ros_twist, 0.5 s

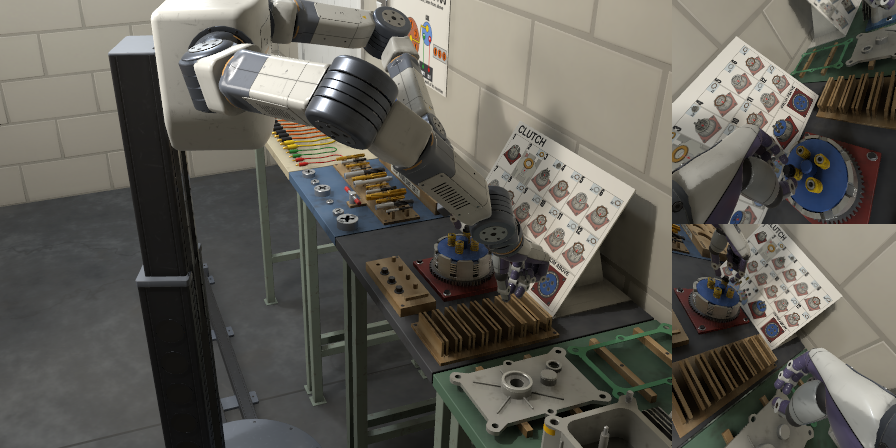R 567 -296 1022, 0 0 -100, 71 70 0, 10, tips 15 34 124, 23 59 125, 6 59 126, -10 40 66, -21 39 59. L 539 41 978, -1 -1 -100, -96 29 0, 11, tips 15 -28 124, 15 -65 125, 6 -43 71, -10 -40 64, -21 -39 58. Base. Camera 291 -1412 1746, -2 89 -46, 100 1 -2

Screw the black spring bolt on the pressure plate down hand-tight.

right_twist: {linear: {x: 0.000, y: 0.000, z: 0.000}, angular: {x: 0.00, y: 0.00, z: 0.00}}
right_gripper: {position: 0.010}
right_thumb: {thumb_x: 0.000, thumb_y: 0.000, thumb_z: 0.000}
right_index: {index_x: 0.000, index_y: 0.000, index_z: 0.000}
right_middle: {middle_x: 0.000, middle_y: 0.000, middle_z: 0.000}
right_ring: {ring_x: 0.000, ring_y: 0.000, ring_z: 0.000}
right_little: {little_x: 0.000, little_y: 0.000, little_z: 0.000}
left_twist: {linear: {x: 0.002, y: 0.001, z: 0.002}, angular: {x: 0.00, y: 0.01, z: 2.06}}
left_gripper: {position: 0.011}
left_thumb: {thumb_x: 0.000, thumb_y: 0.000, thumb_z: 0.000}
left_index: {index_x: 0.000, index_y: 0.000, index_z: 0.000}
left_middle: {middle_x: 0.000, middle_y: 0.001, middle_z: 0.003}
left_ring: {ring_x: 0.000, ring_y: 0.001, ring_z: 0.003}
left_little: {little_x: 0.000, little_y: 0.000, little_z: 0.000}
cmd_vel: {linear: {x: 0.000, y: 0.000}, angular: {z: 0.000}}
